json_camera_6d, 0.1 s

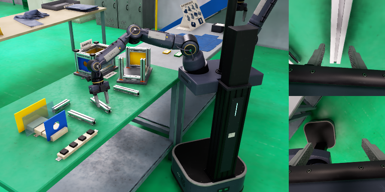R 662 -546 2081, 0 87 48, 95 -15 26, 110. L -239 42 1669, 17 94 29, 75 -32 58, 53. Base. Camera 888, 0 -87 -49
{"right": {"position": [0.662, -0.546, 2.081], "rotation": [-0.300, -0.462, 0.835, 0.954, -0.148, 0.261], "gripper": 0.110}, "left": {"position": [-0.239, 0.042, 1.669], "rotation": [-0.636, -0.122, 0.762, 0.752, -0.319, 0.577], "gripper": 0.053}, "base": [0.000, 0.000, 0.000]}

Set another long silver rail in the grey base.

{"right": {"position": [0.662, -0.546, 2.081], "rotation": [-0.300, -0.462, 0.834, 0.954, -0.147, 0.261], "gripper": 0.110}, "left": {"position": [-0.239, 0.055, 1.677], "rotation": [-0.637, -0.121, 0.762, 0.752, -0.319, 0.578], "gripper": 0.053}, "base": [0.000, 0.000, 0.000]}
